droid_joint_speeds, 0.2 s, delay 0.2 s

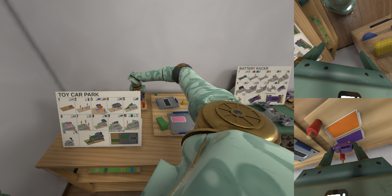R joints 94 61 -103 73 -132 81 -121, 559 -541 63, 13 -32 -94, 90 44 -2, 62. L joints 125 40 -98 124 143 -105 115, 387 138 263, -1 -1 -100, -1 100 -1, 110. Torso joints 276. Base. Head -54 39. Camera 143 -70 543, 46 -63 -62, -81 -59 0

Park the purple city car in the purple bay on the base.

[-0.06, -0.10, 0.01, -0.15, 0.08, -0.12, -0.19, 0.53, 0.01, 0.00, 0.00, 0.01, 0.00, 0.00, 0.01, 0.00, 0.000, 0.000, 0.000, 0.00, 0.00, 0.00]
